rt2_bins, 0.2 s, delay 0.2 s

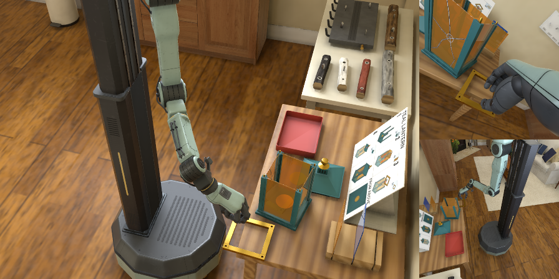R 407 -312 101, 9 2 -100, 99 -13 9, 29, tips 19 32 148, 30 79 149, 8 81 149, -13 49 79. Base. Camera 619 -1318 1517, -20 68 -71, 96 27 -1

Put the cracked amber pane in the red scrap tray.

0 136 142 163 129 131 125 201 128 127 128 128 128 128 128 128 128 128 128 128 128 128 128
